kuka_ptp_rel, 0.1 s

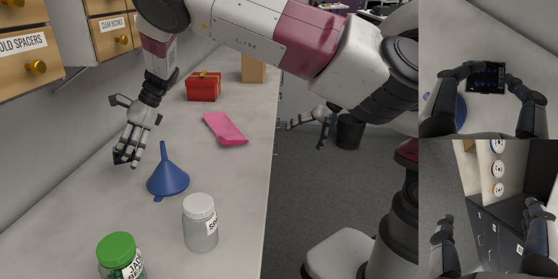R joints 99 44 47 115 -146 -28 62, 518 -139 799, 40 40 -82, 58 58 57, 126, tips 0 -76 145, 23 74 147, 0 74 147, -23 73 147. L joints 132 41 19 90 -93 -65 -154, 566 535 948, 6 57 -82, 97 -22 -8, 67, tips 0 38 145, 23 -14 142, 0 -46 147, -23 -78 145. Torso joints 211. Camera -140 656 1322, 77 -43 -47, -51 -86 -6

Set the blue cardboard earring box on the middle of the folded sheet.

R: PTP_REL {A1 0.00, A2 0.04, A3 0.04, A4 0.11, A5 -0.06, A6 -0.11, A7 0.04}
L: PTP_REL {A1 -1.68, A2 -2.79, A3 1.45, A4 -2.31, A5 1.81, A6 -0.30, A7 -0.40}
L: GRIP(52.8)
L: SET_thumb({thumb_x 0.0, thumb_y 2.9, thumb_z 1.9})
L: SET_index({index_x 0.0, index_y -1.5, index_z 0.9})
L: SET_middle({middle_x 0.0, middle_y -2.1, middle_z 1.0})
